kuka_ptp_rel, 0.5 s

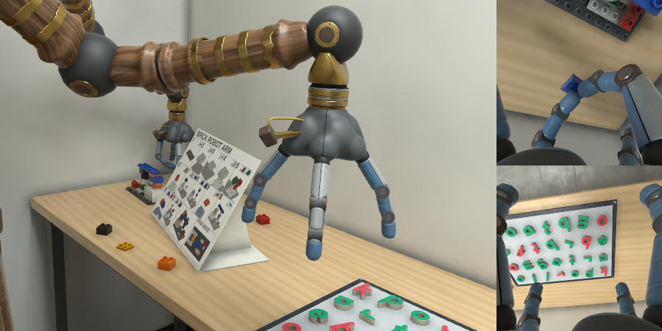R joints -73 50 77 95 -50 -103 -103, 630 26 269, 0 0 -100, 0 100 0, 195, tips 0 -110 179, 109 0 179, 0 109 179, -109 0 179. L joints -62 -58 86 53 66 -68 -35, 100 947 69, 0 1 -100, -91 -41 0, 3, tips 0 11 163, 136 0 166, 0 -11 163, -133 0 168. Torso joints 584. Base. Camera 635 -711 540, -16 96 -25, 98 17 5

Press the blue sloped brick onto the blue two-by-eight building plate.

R: PTP_REL {A1 -0.04, A2 0.08, A3 -0.09, A4 0.07, A5 -0.11, A6 -0.10, A7 0.02}
L: PTP_REL {A1 5.72, A2 5.28, A3 8.37, A4 23.04, A5 -12.14, A6 -16.37, A7 43.70}
L: GRIP(0.4)
L: SET_index({index_x -1.0, index_y 0.0, index_z 1.0})
L: SET_ring({ring_x -2.0, ring_y 0.0, ring_z -1.8})
SET_torso({t1 -1.3})
